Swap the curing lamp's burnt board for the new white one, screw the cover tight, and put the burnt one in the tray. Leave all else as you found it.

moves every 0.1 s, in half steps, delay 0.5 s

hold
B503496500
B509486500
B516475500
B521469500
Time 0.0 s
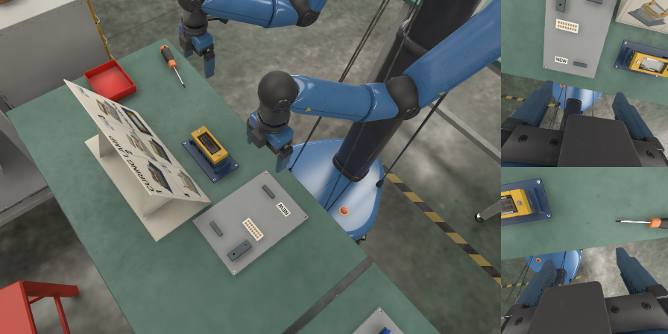C561 R468702443500600500435500576094e542664465 L516688359500600500435500576094e590654378

R486508505 B520470500
B515478500
B507490500
hold
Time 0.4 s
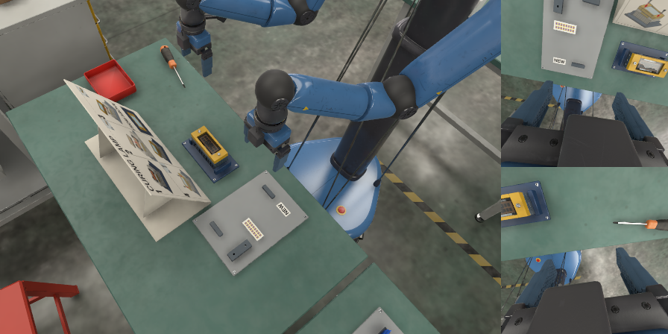C561 R463700445499600500435499576094e535664467 L511688360499600500435499576094e583654380

hold
hold
hold
hold
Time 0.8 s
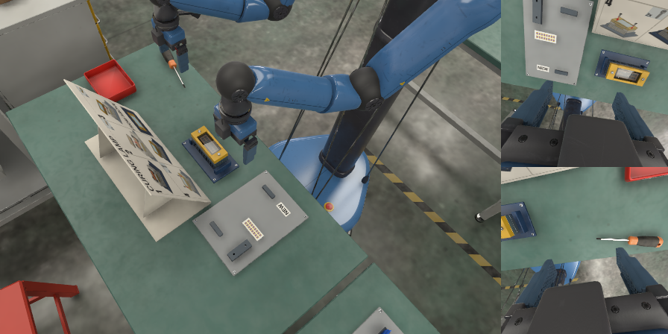C561 R447703449502600500435501576094e524664470 L495689365501600500435501576094e572654383

hold
hold
hold
hold
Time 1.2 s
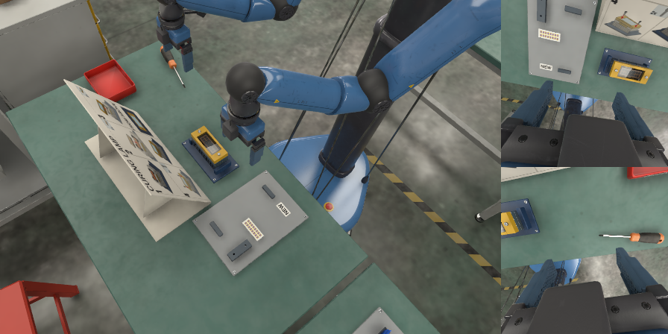C561 R452700447500600500435499576094e525664469 L500688363499600500435500576094e573654383

R506498504500506500500
R497508510500514500497
R489516517500520500500
R487518521500524500495
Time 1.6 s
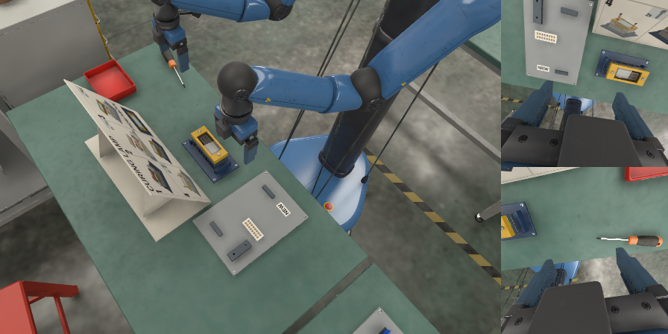C561 R449702448501600500435500576094e524664470 L497689364501600500435500576094e572654383

R491518523500528500500
R495516524500530500500
R497516524500532500497
R495516524500532500495
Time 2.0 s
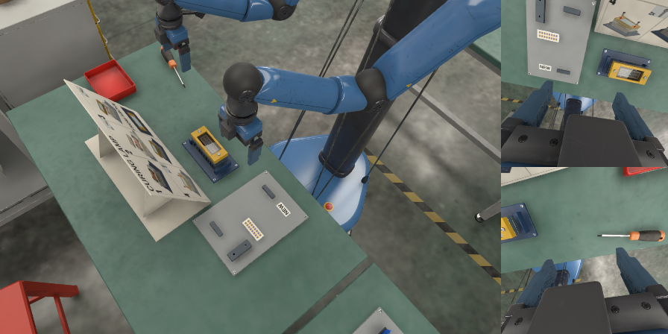C561 R450703450500600500442500582094e524664470 L499688364500600500435500576094e572654383

R491518525500532502500
R489518525500532500500
R491520525500530500500
R491520525500530500495
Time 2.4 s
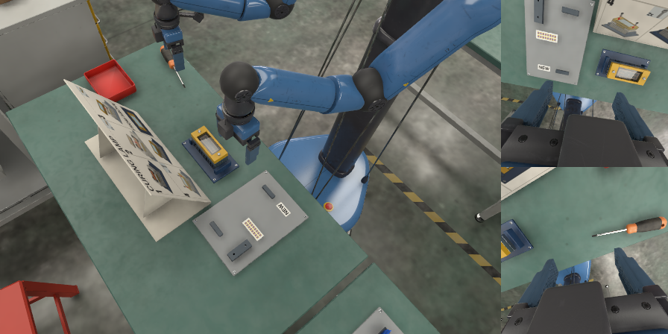C561 R448707455501600500462500593086e524664472 L498688364500600500435500576094e572654383

R493518524502532500500
R493516524502532502500
R493518524500532502500
R493518524500532500496
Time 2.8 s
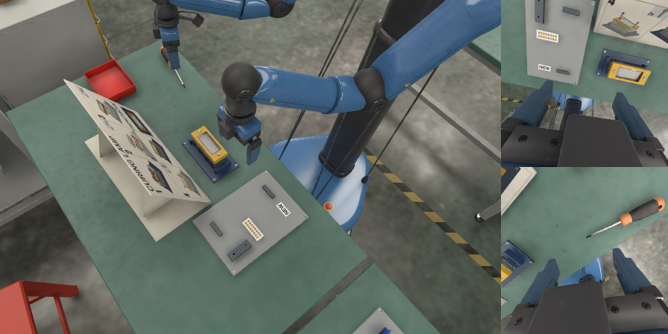C561 R446711461500600500486501599084e524664473 L498689364500600500435500576094e572654383

R491518525500530500500
R491518527500530500497
R493518526500532500500
R491516525500532500500
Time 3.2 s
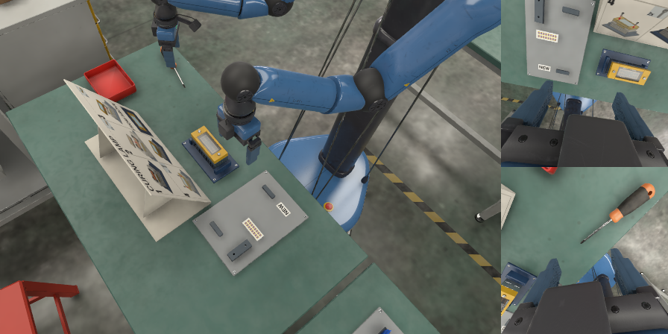C561 R444716466500600500511500599079e523664474 L498688364500600500435500576094e572654383

R491516525500530500500
R491516525500530500496
R489518525500532502500
R489518525500532502497
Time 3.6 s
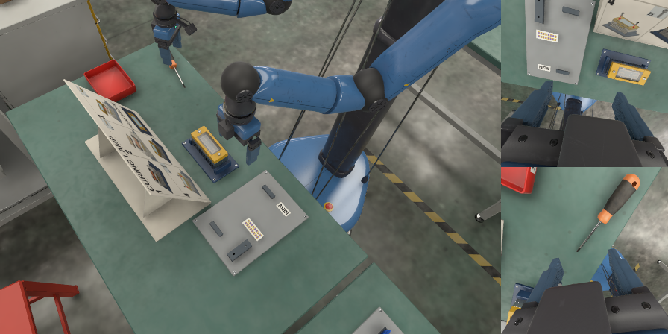C561 R442720472501600500534500594072e522664476 L498689364500600500435500576094e572654383

R491518525500532500500
R491516525500530500500
R493518524502530500500
R495518524502532500496
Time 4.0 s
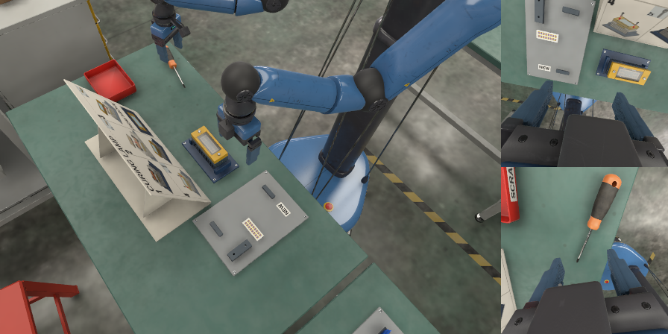C561 R440724477500600500556500583068e520663477 L498688364500600500435500576094e572654383

R493516522500530500500
R493516520500526500500
R495512516500520502500
R499508510500516502500
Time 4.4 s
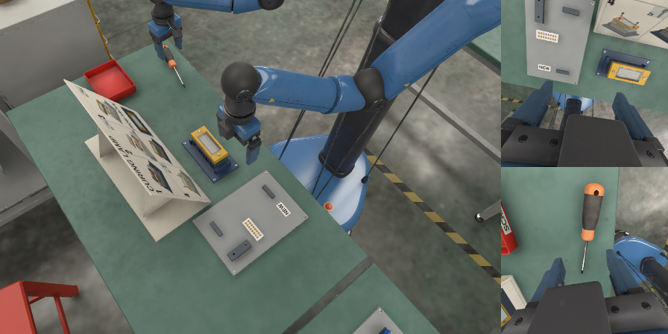C561 R438728483500600500574500567065e518662479 L498688364500600500435500576094e572654383

R500504506
R500500502500502500500
hold
hold
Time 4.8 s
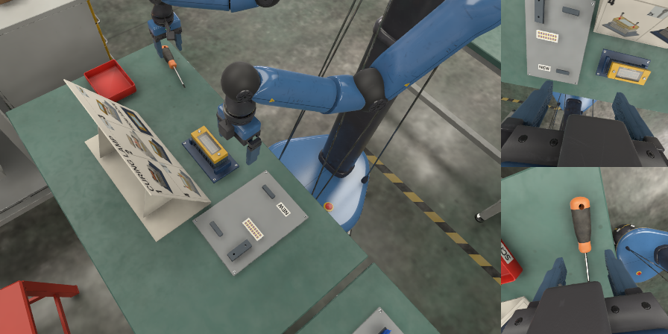C561 R437732487500600500586500551061e516662480 L498689364500600500435500576094e572654383

R500508500
R500516500
R500524500
R500532500500502500500
R500536500
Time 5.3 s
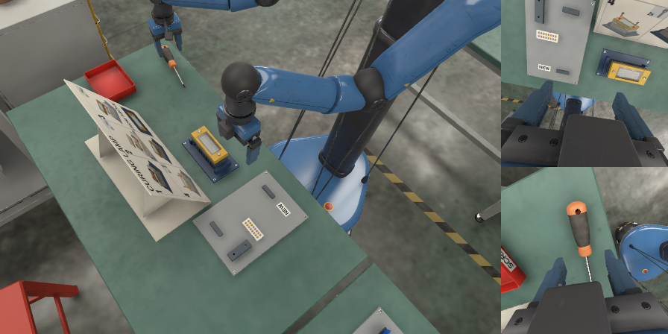C561 R437732488500600500588500547061e516661480 L498688364500600500435500576094e572654383

R498536502
R500536502
R502534502
R502528500500502500500
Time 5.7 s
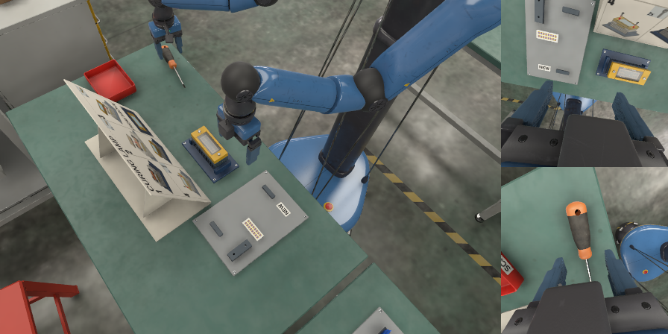C561 R437737488500600500588500547061e514661481 L498688364500600500435500576094e572654383

R500518500
R500508500
hold
hold
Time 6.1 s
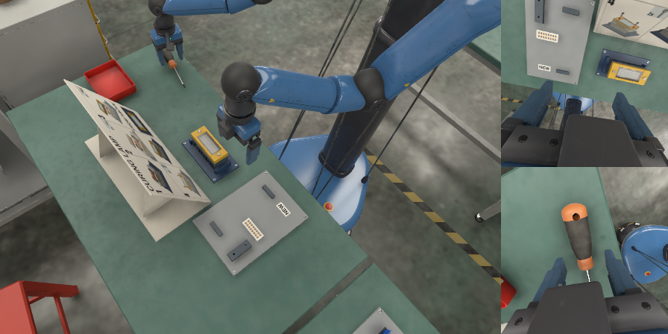C561 R437745488500600500588500547061e511660481 L498688364500600500435500576094e572654383

hold
hold
hold
hold
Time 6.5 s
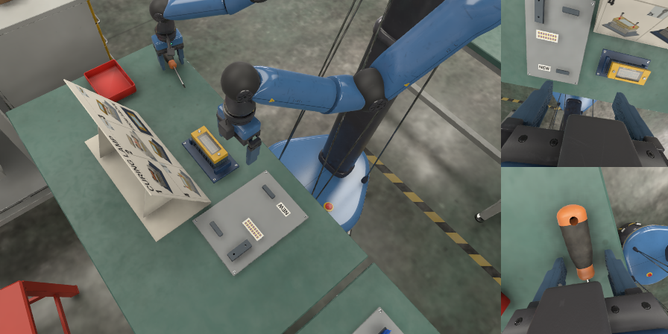C561 R437749488500600500589500546061e510659481 L498689364500600500435500576094e572654383

R498500500
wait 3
R502498500500500500460
R502498500500500500460
R500500500500500500460
hold
R500498502500500500460
R500498502500500500460
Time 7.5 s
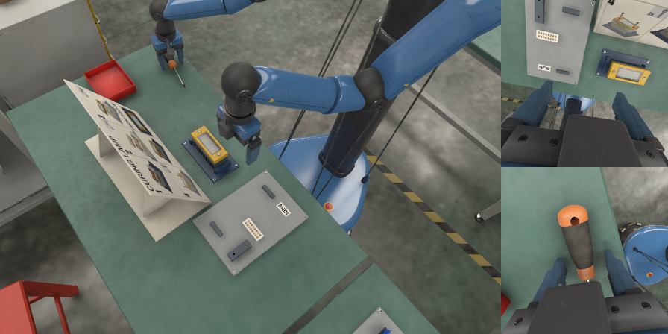C561 R436749488500600500589500546061e510659481 L498688364500600500435500576094e572654383

R500500500500500500470
hold
hold
hold
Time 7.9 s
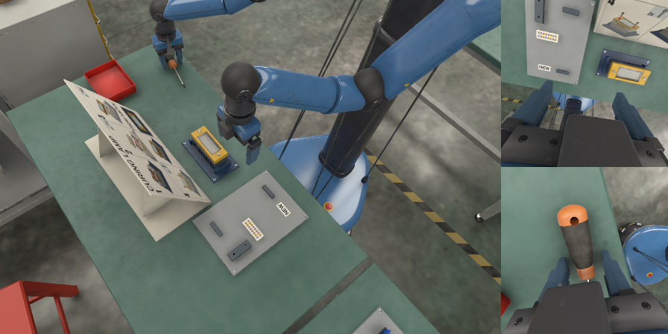C561 R437749488500600500589500546037e510659481 L498688364500600500435500576094e572654383

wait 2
R502482498 L498498502500502500500
R502462498 L496498502500504500500
R504446494 L496498504500506500500
R505438490500498500500 L496496506500506500496
R505442486498492508500 L496496508500508500500
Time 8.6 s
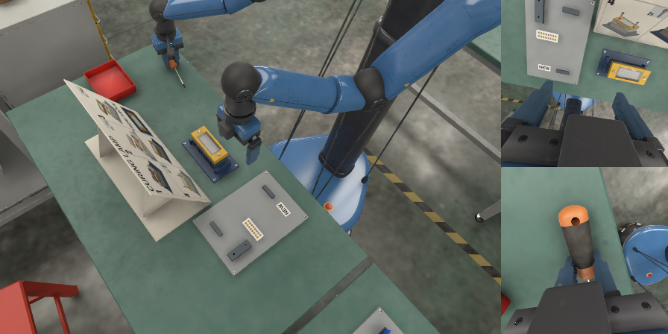C561 R436748488501600500589500546029e509659481 L498688364500600500435500576094e572654383

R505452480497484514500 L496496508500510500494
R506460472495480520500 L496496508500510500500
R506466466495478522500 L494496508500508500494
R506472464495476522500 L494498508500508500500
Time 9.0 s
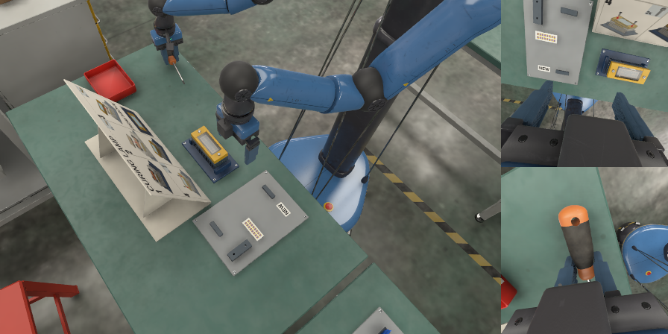C561 R437739487500600500589500546029e515661480 L497688365500600500438500578094e571653383

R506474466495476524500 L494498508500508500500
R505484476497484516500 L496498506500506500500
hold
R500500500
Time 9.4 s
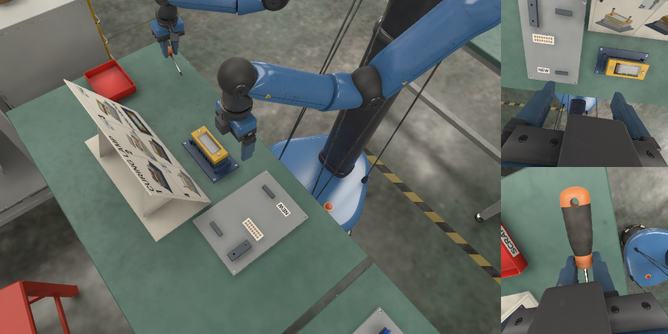C561 R438729482488599497582512556007e526665479 L496688366500600500443500582087e570653384

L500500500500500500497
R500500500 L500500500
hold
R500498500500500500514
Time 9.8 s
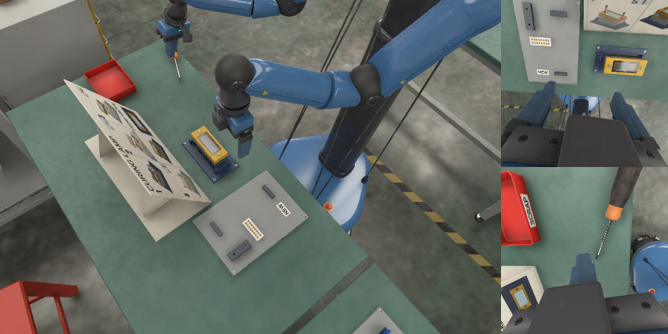C561 R439724476475597492571524567000e533667478 L495687368500600500447500585087e570652384

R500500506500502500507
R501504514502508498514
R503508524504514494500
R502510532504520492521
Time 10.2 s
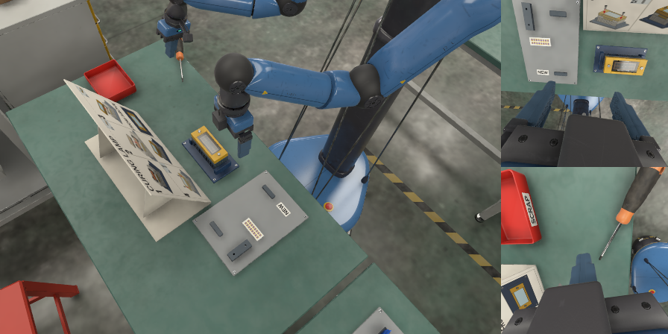C561 R439725476475597492571524567000e533667478 L495687368501600500447500585087e570652384

R502510538504524492500
R504512542505526490533
R504512544505526490500
R506512544505526490515
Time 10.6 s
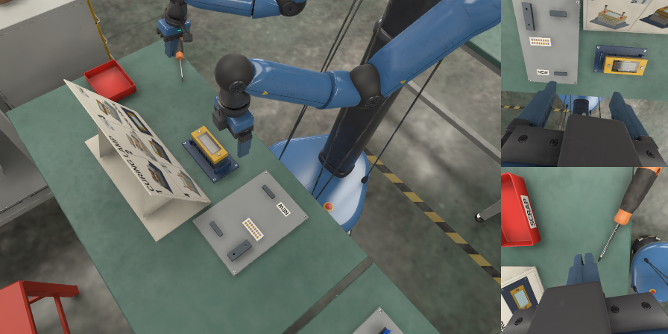C561 R439725478476597493574522564004e532667478 L495687368500600500447500585084e570652384

R507512546505526490500
R503512546505526490509
R504512542505526490500
R504510540506524492505
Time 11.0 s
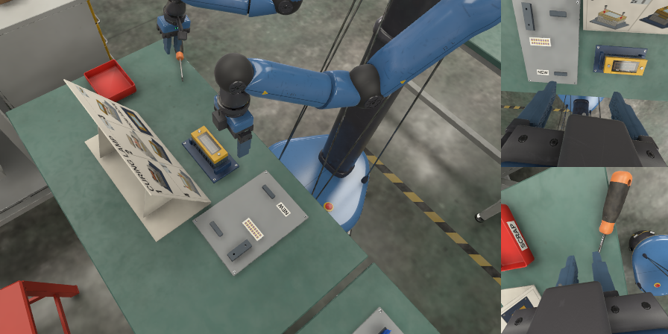C561 R440728487483599500585515550037e529666479 L495687368500600500447500585084e570652384

R504510532504520494500
R503506526502516494500
R503504514502510496500
R500500506
